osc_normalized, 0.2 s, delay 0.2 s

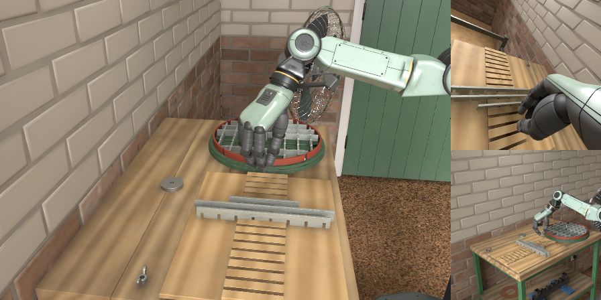R 559 -49 88, 0 -1 -100, 85 52 -1, 8, tips 19 42 149, 30 70 150, 8 69 150, -13 49 79. Base. Camera 776 733 514, -14 -88 -44, -99 16 -1

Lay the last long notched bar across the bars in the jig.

[0.025, 0.089, -0.006, -0.009, -0.003, 0.214, 0.86, 0.000, 0.000, 0.000, 0.000, 0.000, 0.000, 0.000, 0.000, 0.000, 0.000, 0.000, 0.000, 0.000, 0.000, 0.000]
